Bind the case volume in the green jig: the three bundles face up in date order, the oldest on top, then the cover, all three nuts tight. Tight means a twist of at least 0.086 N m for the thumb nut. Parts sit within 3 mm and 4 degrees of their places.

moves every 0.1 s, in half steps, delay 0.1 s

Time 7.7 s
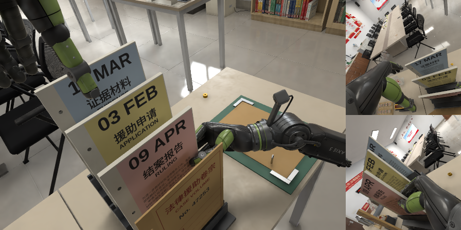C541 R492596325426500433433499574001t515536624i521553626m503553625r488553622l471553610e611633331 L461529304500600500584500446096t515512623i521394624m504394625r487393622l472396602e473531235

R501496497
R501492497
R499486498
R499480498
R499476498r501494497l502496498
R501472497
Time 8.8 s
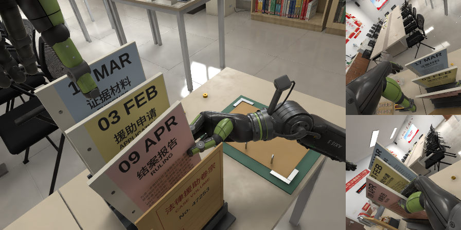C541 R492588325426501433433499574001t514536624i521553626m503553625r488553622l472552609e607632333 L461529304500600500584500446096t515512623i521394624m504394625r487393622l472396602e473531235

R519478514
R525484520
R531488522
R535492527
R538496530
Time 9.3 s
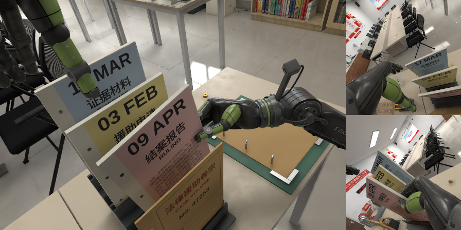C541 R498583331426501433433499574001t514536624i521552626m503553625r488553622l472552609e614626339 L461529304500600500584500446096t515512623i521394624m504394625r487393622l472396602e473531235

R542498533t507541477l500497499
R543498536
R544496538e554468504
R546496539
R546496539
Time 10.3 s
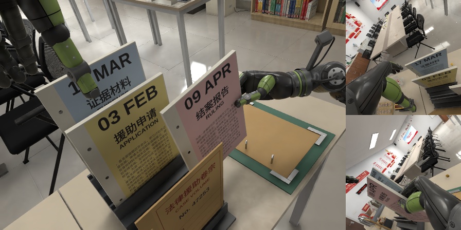C541 R521583351426501433433500574001t515536624i521553626m504553624r488552621l472551609e635618335 L461529304500600500584500446096t515512623i521394624m504394625r487393622l472396602e472531235

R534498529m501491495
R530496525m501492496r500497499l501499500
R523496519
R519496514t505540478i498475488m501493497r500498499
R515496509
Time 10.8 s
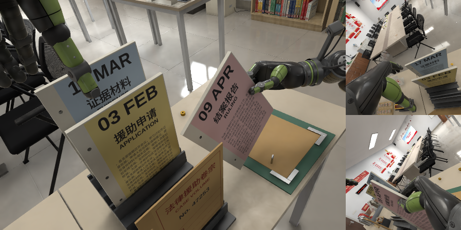C541 R529583359426501433433500574001t516537624i521554626m504552623r488550621l473549609e636619333 L461529304500600500584500446096t515512623i521394624m504394625r487393622l472396602e472531235

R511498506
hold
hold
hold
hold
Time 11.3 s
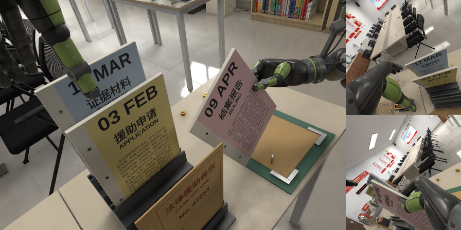C541 R531583360426501433433500574001t517537624i521555627m505553624r488550621l473548609e636620332 L461529304500600500584500446096t515512623i521394624m504394625r487393622l472396602e472531235

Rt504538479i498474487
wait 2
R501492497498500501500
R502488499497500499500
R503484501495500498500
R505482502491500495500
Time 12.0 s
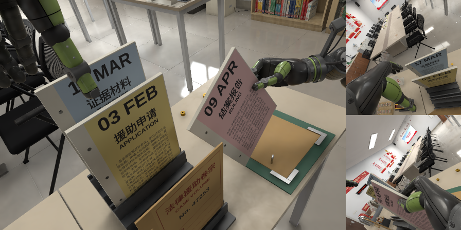C541 R531582361426501433433501574001t517537624i521555627m505553624r488550621l473548609e637618334 L461529304500600500584500446096t515512623i521394624m504394625r487393622l472396602e472531235

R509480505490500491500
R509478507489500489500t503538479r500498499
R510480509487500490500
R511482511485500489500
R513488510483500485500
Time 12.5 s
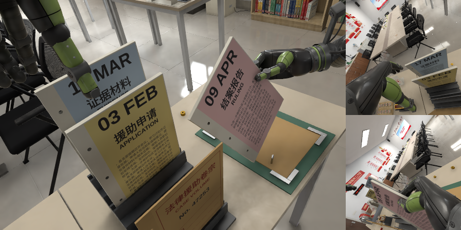C541 R534578363426500433433515573001t516537624i521555627m505553624r488551621l473549609e640611338 L461529304500600500584500446096t515512623i521394624m504394625r487393622l472396602e472531235

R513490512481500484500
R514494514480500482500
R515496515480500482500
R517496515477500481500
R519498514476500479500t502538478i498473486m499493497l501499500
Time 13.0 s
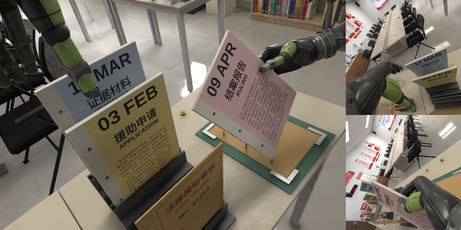C541 R537577367426500433438538568001t516537624i521555627m505553624r488551621l473549609e643603343 L461529304500600500584500446096t515512623i521394624m504394625r487393622l472396602e472531235

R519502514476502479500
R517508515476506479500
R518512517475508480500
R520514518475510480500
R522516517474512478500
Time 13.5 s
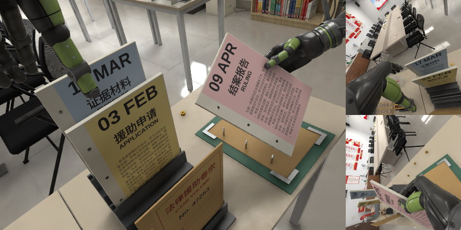C541 R542580373423500436451564559001t515537624i521554626m503553624r488551621l473549609e646597344 L461529304500600500584500446096t515512623i521394624m504394625r487393622l472396602e472531235

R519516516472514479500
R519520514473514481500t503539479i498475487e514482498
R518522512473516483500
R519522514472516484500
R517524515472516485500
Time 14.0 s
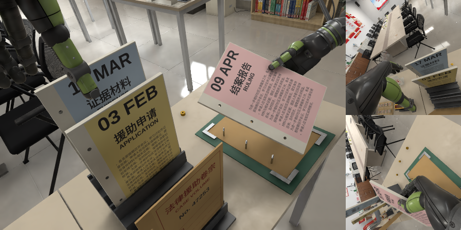C541 R547585377416500446470583548001t515536624i521553626m503553624r488552621l473549609e649593344 L461529304500600500584500446096t515512623i521394624m504394625r487393622l472396602e473531235

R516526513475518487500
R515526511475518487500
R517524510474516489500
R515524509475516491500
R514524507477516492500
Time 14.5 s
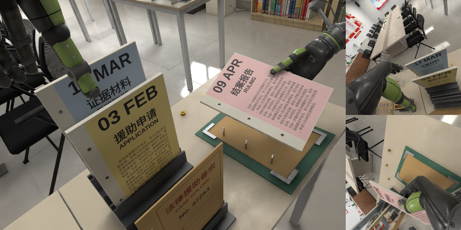C541 R551594382408500462489596527002t515536624i521553626m503553624r487552621l473549609e651592342 L461529304500600500584500446096t515512623i521394624m504394625r487393622l472396602e473531235

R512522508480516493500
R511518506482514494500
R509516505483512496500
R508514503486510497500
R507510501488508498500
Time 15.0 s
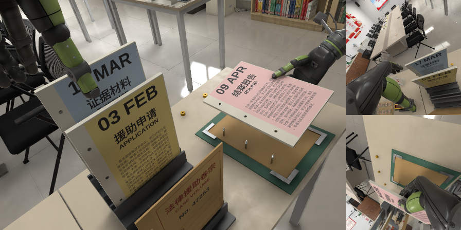C541 R554600385403500474497599512002t515536624i521553626m503553624r487552621l473549609e652593340 L461529304500600500584500446096t515512623i521394624m504394625r487393622l472396602e473531235

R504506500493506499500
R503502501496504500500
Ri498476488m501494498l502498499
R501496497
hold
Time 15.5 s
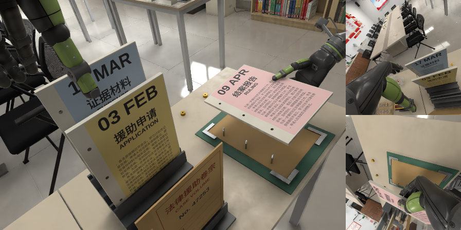C541 R555602386402500478499600507002t515536624i521553626m504553624r487552621l473549609e653593339 L461529304500600500584500446096t515512623i521394624m504394625r487393622l472396602e473531235

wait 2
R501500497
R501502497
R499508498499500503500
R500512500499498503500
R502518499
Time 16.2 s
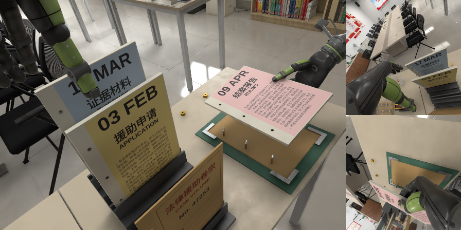C541 R555604386403500478498600507002t515536624i521553626m504553624r487552621l473549609e653594339 L461529304500600500584500446096t515512623i521394624m504394625r487393622l472396602e473531235

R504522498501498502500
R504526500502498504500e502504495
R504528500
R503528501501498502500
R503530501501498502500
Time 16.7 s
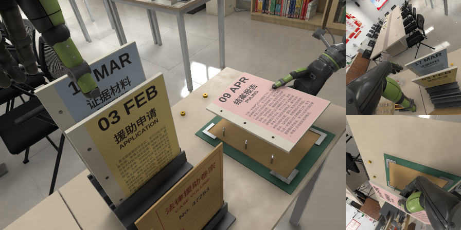C541 R556611387403499476496600508002t515536624i521553626m504553624r487552621l473549609e653595338 L461529304500600500584500446096t515512623i521394624m504394625r487393622l472396602e473531235

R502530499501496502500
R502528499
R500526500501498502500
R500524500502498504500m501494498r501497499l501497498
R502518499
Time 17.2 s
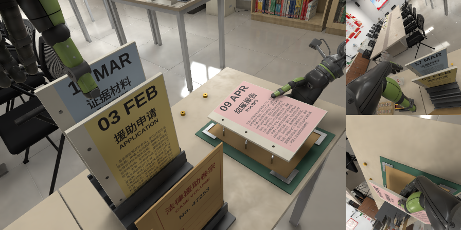C541 R556619387404498473495599509002t515536624i521553626m504553624r487552621l473549609e652597338 L461529304500600500584500446096t515512623i521394624m504394625r487393622l472396602e473531235

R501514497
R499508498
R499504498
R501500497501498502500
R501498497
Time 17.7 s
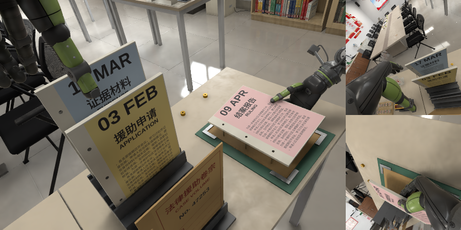C541 R556623388404497473494599510002t515536624i521553626m505553625r488552621l473549608e651599337 L461529304500600500584500446096t515512623i521394624m504394625r487393622l472396602e473531235

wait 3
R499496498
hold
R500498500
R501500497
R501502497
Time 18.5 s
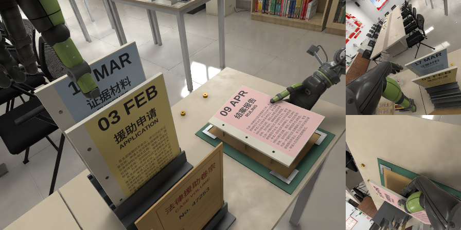C541 R556624388404497472494599510002t515536624i521553626m505553625r488552621l473549608e651599338 L461529304500600500584500446096t515512623i521394624m504394625r487393622l472396602e473531235

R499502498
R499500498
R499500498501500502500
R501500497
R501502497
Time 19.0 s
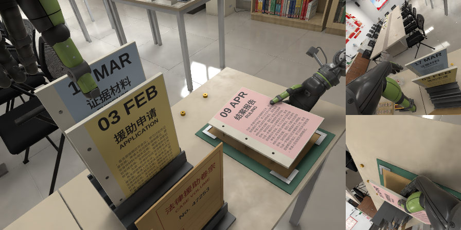C541 R556625388404497472493599511002t515536624i521553626m505553625r488552621l473549608e651599337 L461529304500600500584500446096t515512623i521394624m504394625r487393622l472396602e473531235

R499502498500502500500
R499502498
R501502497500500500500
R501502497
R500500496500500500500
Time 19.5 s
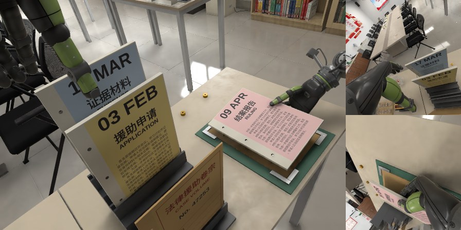C541 R556626388404497472494599512002t515536624i521553626m505553625r488552621l473548608e651600337 L461529304500600500584500446096t515512623i521394624m504394625r487393622l472396602e473531235

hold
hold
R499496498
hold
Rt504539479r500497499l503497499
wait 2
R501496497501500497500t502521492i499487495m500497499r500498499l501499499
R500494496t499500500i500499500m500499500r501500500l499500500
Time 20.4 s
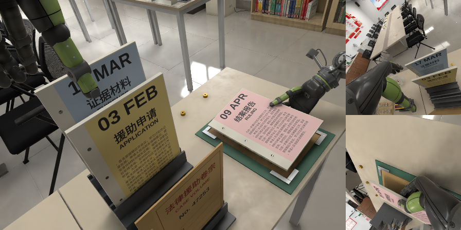C541 R556627388404498472495599512002t515536624i521553626m505553625r488552622l473548609e651599337 L461529304500600500584500446096t515512623i521394624m504394625r487393622l472396602e473531235

R500492496500500496500t500498500i500502500m500502500r500502500l500501499
R500490496500502494500t500500499i500501500m500501500r500501500l500501500
R498490496498502490500t500499499i500502499m500503499r500503500l500502500
R496490495500502489500m500501500l500502500
R496492495499502487500t500488500i500511499m500511500r500512500l500521500
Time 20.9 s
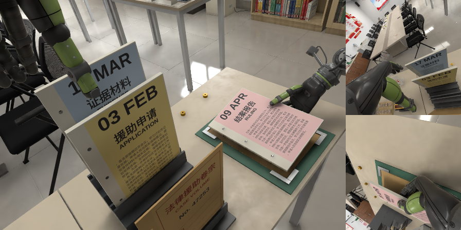C541 R556626388404505473501599512007t515533624i520556626m505556624r488555622l473551609e652596339 L461529304500600500584500446096t515512623i521394624m504394625r487393622l472396602e473531235

R496494495499502487500t500494500i500512499m500509501r500510500l500517500
R496494495499502487500t500485500i500519498m500517500r500517500l502528498
R496492495501502487500t500498500i500512498m499510500r500507500l501508500
R496492495501502487500t500488500i500514500m499517499r500518499l500512500
R494494496500502489500t500496500i500503501r500510499l499502501
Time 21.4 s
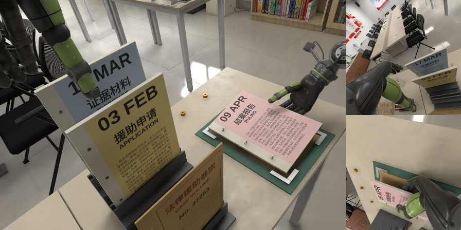C541 R555625387404516475514598512038t515521624i521576624m504575625r488573622l474577609e652591342 L461529304500600500584500446096t515512623i521394624m504394625r487393622l472396602e473531235

R494492496501500491500t500484500i500512501m500522497r500516498l499513500
R495492498501500491500t501494500i500503501m500507500r500505499l500502500
R495490498500502494500t501485500i500514500m500511500r500512500l500511498
R497490497498502496500i500509500m500510501r500507501l501507498
R499492498t500491500m500511501l501508497
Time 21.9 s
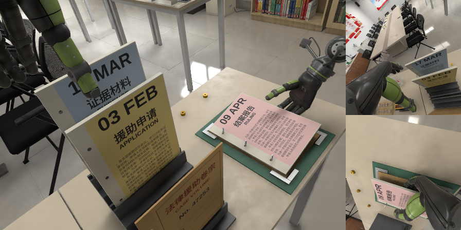C541 R554624387406523476521597512069t515505624i521590626m504590625r488592621l472593608e651588344 L462529304500600500584500446096t515512623i521394624m504394625r487393622l472396602e473531235

R503496501499500498500m500511500l501503498
R509498505
R513498510m501509499l499501500
R516498513l498500500
R519496514
